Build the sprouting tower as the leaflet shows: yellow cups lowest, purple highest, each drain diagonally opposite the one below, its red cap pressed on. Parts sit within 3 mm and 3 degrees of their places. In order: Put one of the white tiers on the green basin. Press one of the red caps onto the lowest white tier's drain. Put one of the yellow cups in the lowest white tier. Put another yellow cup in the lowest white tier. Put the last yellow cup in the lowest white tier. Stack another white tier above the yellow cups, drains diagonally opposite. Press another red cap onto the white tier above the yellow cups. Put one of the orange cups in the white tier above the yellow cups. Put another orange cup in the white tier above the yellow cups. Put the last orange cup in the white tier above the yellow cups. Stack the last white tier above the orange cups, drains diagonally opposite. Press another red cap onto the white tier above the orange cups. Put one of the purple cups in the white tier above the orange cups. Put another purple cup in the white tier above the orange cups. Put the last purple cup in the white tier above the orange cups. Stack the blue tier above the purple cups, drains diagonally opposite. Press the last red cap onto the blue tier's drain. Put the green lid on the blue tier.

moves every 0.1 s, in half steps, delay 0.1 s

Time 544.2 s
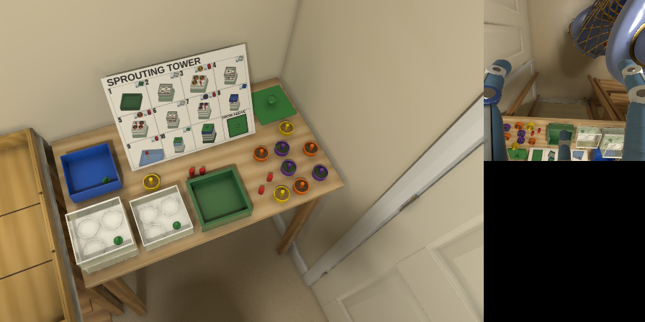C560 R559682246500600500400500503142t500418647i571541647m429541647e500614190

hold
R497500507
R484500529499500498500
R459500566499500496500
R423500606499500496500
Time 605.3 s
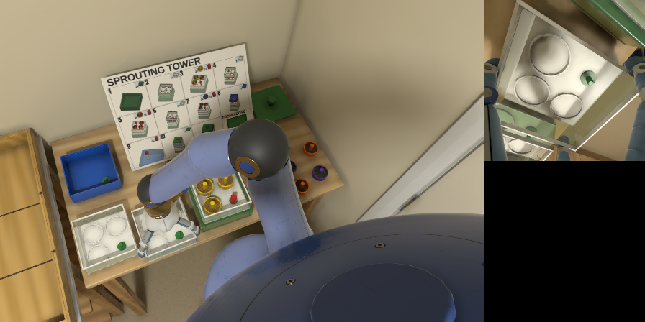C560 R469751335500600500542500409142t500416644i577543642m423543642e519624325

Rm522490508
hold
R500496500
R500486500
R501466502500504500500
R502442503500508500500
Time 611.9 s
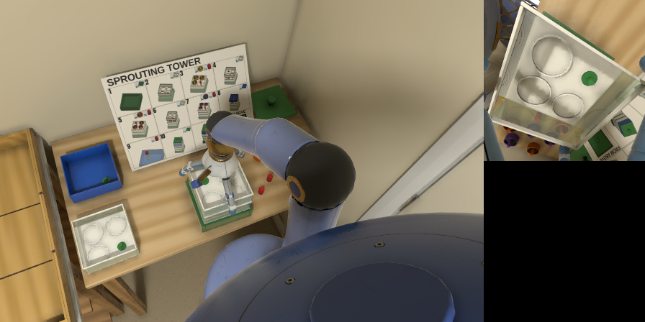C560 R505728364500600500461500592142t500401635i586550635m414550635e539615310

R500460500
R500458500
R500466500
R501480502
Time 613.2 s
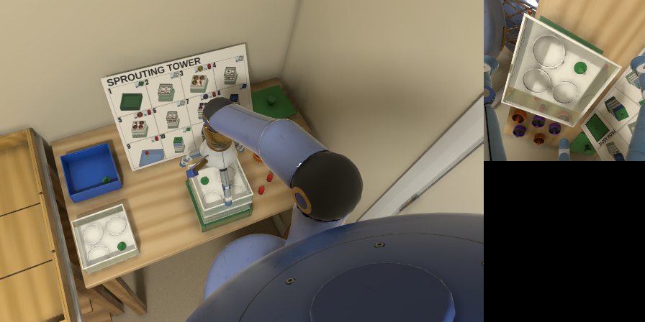C560 R503718366501600500472500596142t500411642i578545642m421545642e540615308

R462490540501548494500t500508503i490494504m511494504
R457488543501552494500t500506501i489494502m511494502
R457488543501554494500t500504500i490494500m510495500
R460488543500554497500t500504500i490494500m510494500
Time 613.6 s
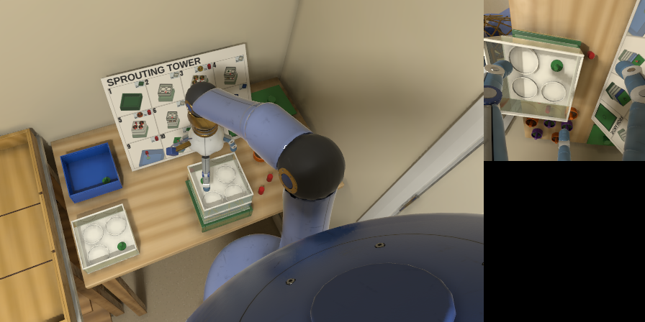C560 R495716374505600499507500600137t500422647i565538647m435537647e534618317

R459490542500550497500t500506500i491494500m510494500
R464498536500542497500t500510500i490494500m510494500
R473512527500534497500t500510500i490494500m510494500
R481532518499524498500t500509500i490495500m510494500
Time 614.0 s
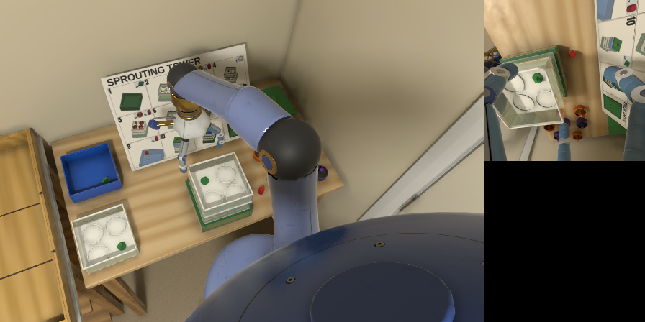C560 R487715383507600497540500591112t500431647i553530647m447530647e528622326

R491550511500514500500t500508500i490494500m510494500
R496562505t500508500i490494500m510494500
R498566501t500509500i490494500m510494500
R498568501500502500500t500510500i490494500m511494500
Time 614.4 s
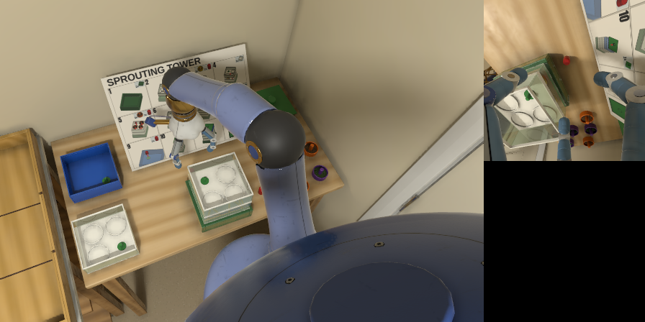C560 R485726385508600495549500587087t500441647i541524647m459523647e524625332

R500568500t500510500i489494500m511494500
R502568499t500509500i489494500m511494500
R502560499t500511500i489494500m511494500
R502550499t500512500i489494500m510494500
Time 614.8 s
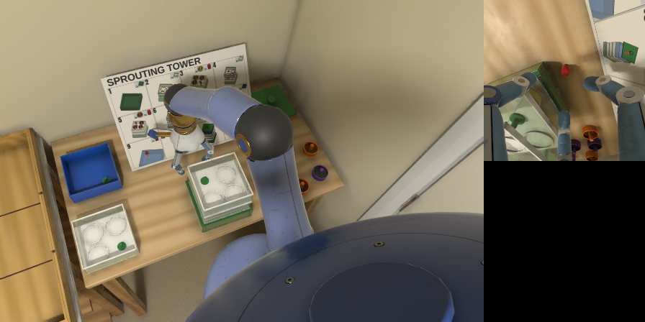C560 R485738385508600495550501587063t500452647i531518647m470517647e521629336

R500536500t500512500i495497500m505497500
R500524500t500512500i495497500m504498500
R500514500t500513500m502499500
R500506500t500502499i496498499m503498499
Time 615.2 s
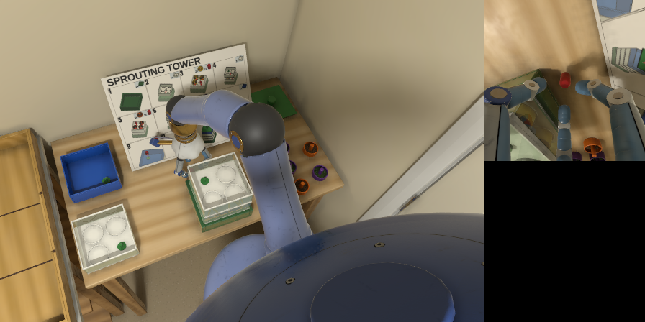C560 R485747385508600495550500587040t500466647i522513647m478513647e519632339

Rt500506498i490494496m510494496
Rt500504500i500500499m501500500
Rt500506499i495497498m505497498
R500502500t500510496i491495495m510494495
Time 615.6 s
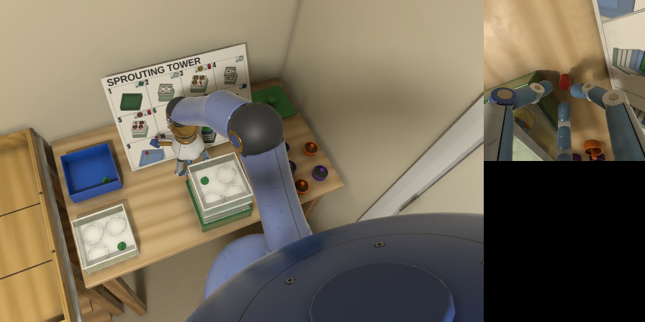C560 R485748385508600495550500587025t500476646i516509645m484509645e519632340

R500510500t500499500i503502501m497502501
R500518500t500498502i507504503m493504503
R500526500i509505504
R500528500
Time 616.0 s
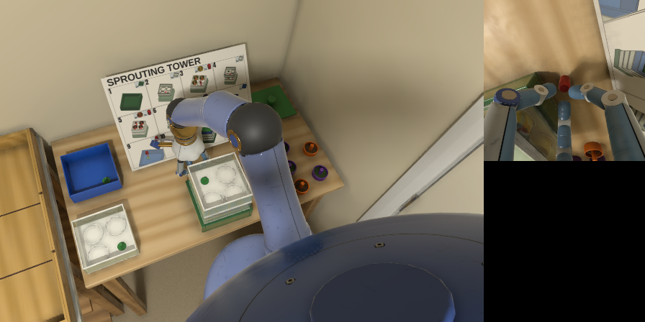C560 R485750385508600495550500587026t500477646i517510646m483510646e518634341

R500522500
R499514498
R499506498
hold
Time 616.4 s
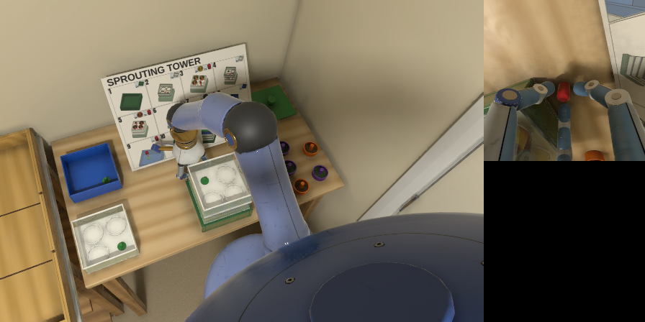C560 R485755385508600495550500587030t500477647i520511646m480512647e517635342

hold
Rt500503500i498499500m503498500
Rt500505500i496498500m505497500
Rt500505500
Rt500505500i496498500m505497500
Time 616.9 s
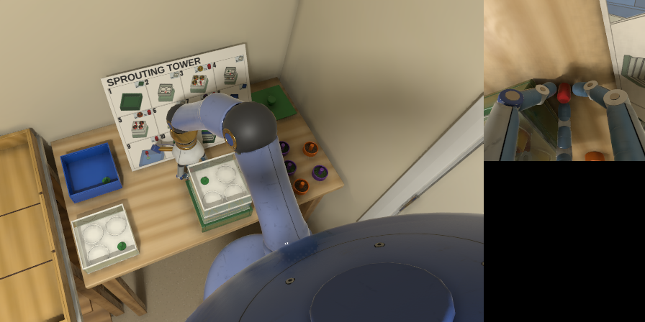C560 R485755385508600495550500587024t500480647i518510647m483510647e517635343

Rt500505500i496497500m505497500
Rt500505500i496497500m505497500
Rt500505500i496497500m505497500
Rt500504498i495498498m505497497
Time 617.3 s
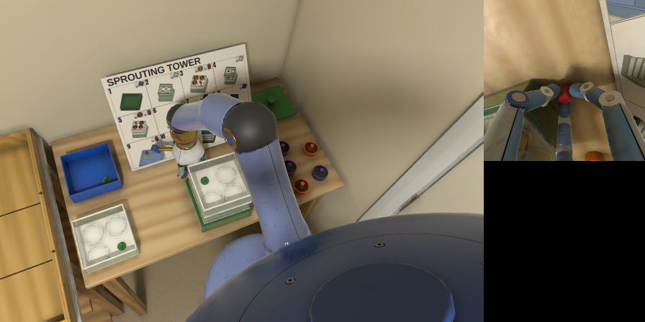C560 R485755385508600495550500587015t500485648i514508647m487507648e517635342

Rt500510495i488493493m513493492
Rt500515491i481489487m520489486
Rt500516491i480488486m520488486
hold
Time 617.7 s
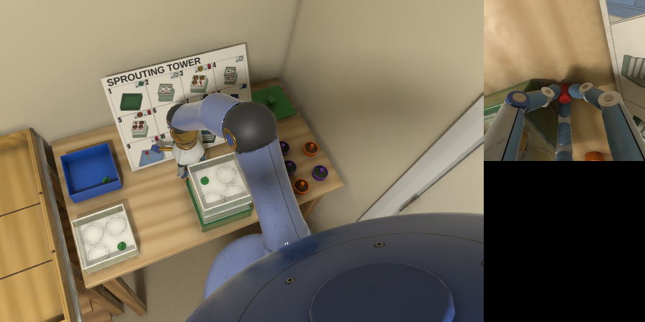C560 R485755385508600495550500587012t500486646i513507646m489507646e517635342

R500498500t500515492i481489488
R500484500
R500466500
R502442499
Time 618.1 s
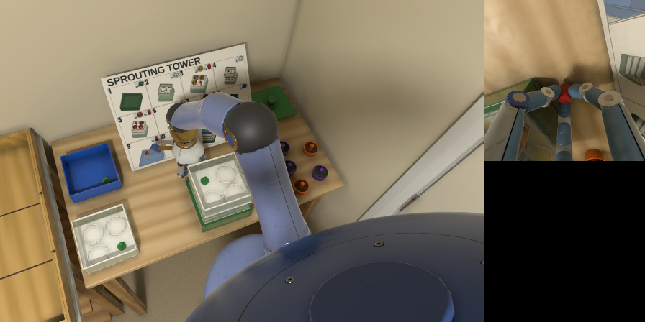C560 R485751385508600495549500587012t500486646i513507646m489507646e518634341

R502422499
R500410497500498500500
R502404496500496500500
R505398489500488500500
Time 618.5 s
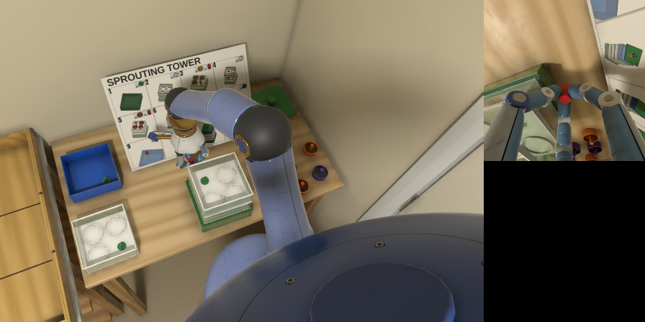C560 R485733384507600496548500588012t500486646i513507646m489506646e523627333

R510400480499480498500
R522418465499464498500
R530446452499450498500
R534478444499440498500
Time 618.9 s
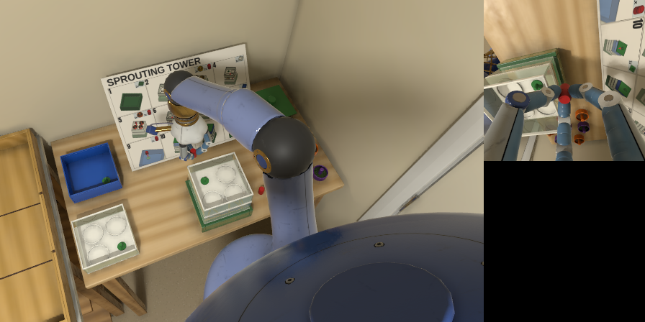C560 R489716377508600498526500597012t500486646i513507646m489506646e530619321

R534504444499440498500
R527528456499454498500m519490488
R518542470499468498500
R510538483499482498500
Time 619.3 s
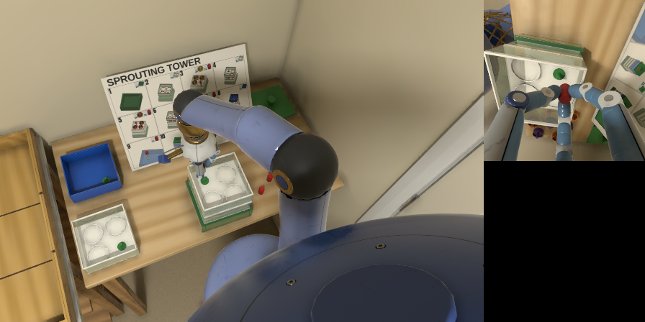C560 R494719368509600501493499600012t500486646i513507646m489507646e534617314

R507524493498492501500
R503512498
hold
hold
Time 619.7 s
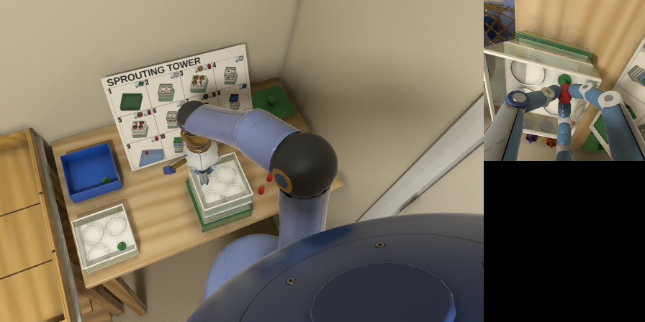C560 R495724367508600501487500599012t500486646i513507646m489507646e534617315

hold
R502504499
R502510499
R502514499
R500514497
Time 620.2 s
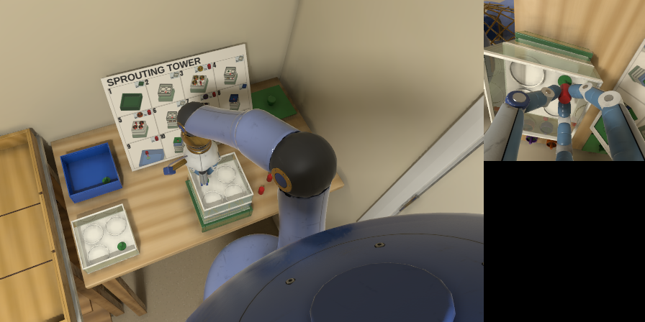C560 R495725367508600501487500599012t500486646i513507646m489507646e534617315

R500512497
R502508499
R500504500
R500502500
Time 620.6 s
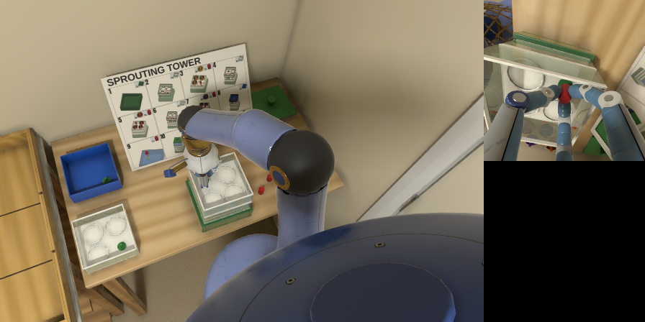C560 R495728366508600501488500599012t500486646i513508646m489507646e533617316

hold
hold
R500506500
R500512500
R499512498
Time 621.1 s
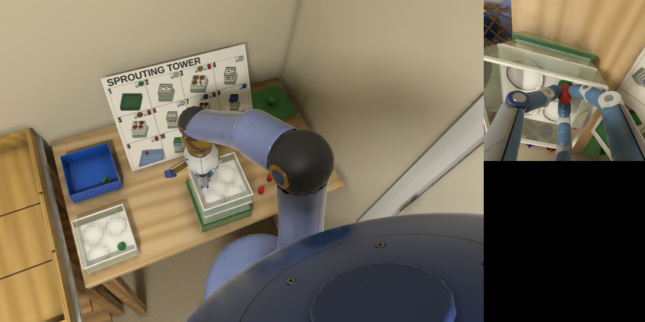C560 R495729366508600501488500599012t500486646i513508646m489507646e533617316

R499512498500498497500
hold
hold
R500506500498500497500
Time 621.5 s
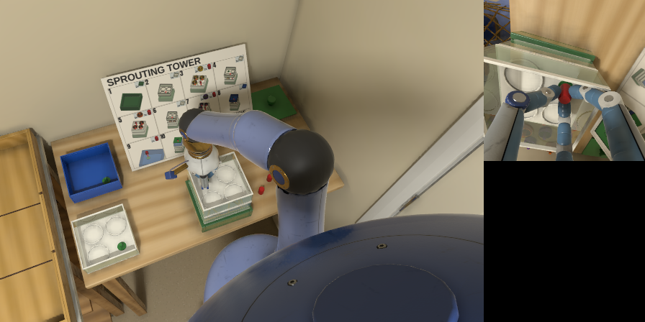C560 R495729366507600502487499599012t500486646i512508646m489507646e533617316

R500502500
R498498501
R498496501
R500496500
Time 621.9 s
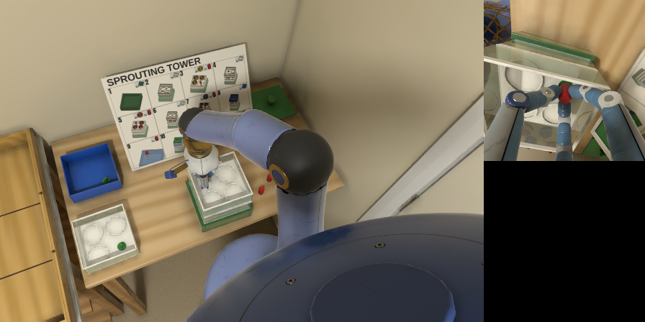C560 R495729366508600501487500599012t500486646i513508646m489507646e533618316

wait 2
Ri481488487
hold
R499498498
R499496498
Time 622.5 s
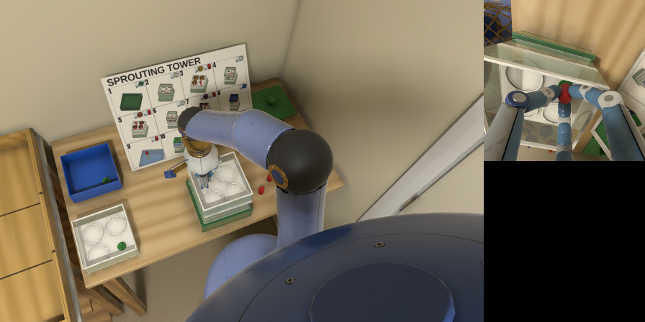C560 R495729366509600501487500599012t500486646i513508646m489507646e533617317

R500496500
hold
hold
R500492500
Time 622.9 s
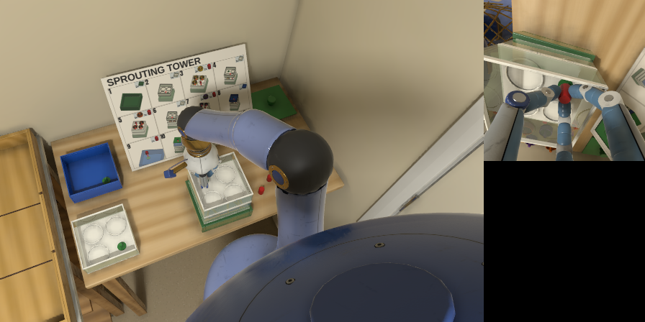C560 R495728366509600501487500599012t500486646i513508646m489507646e533617316

R500484500
R500480500
R500482500
R500488500
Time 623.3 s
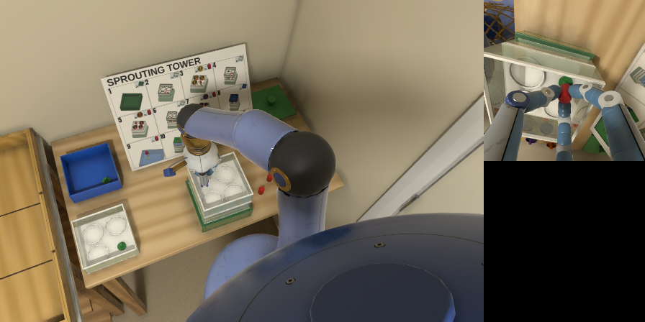C560 R495725366509600501487500599012t500486646i513508646m489507646e534617315

hold
hold
hold
R500506500
R500512500
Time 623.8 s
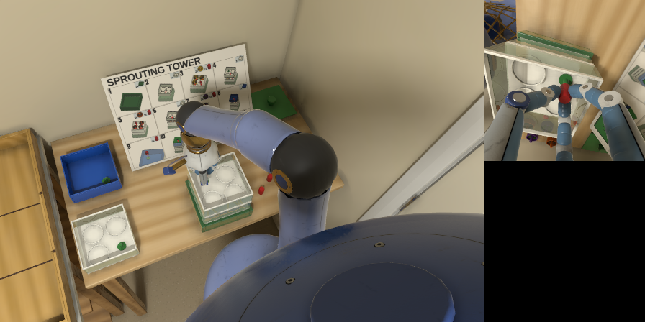C560 R495724366509600501487500599012t500486646i513508646m489507646e534617315

R500514500
R500514500
R502512499
R500510500
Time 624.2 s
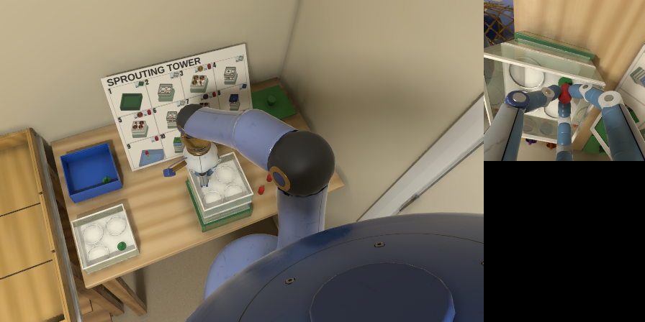C560 R495727366509600501487500599012t500486646i513508646m489507646e533617316

R500504500
hold
hold
R500506500
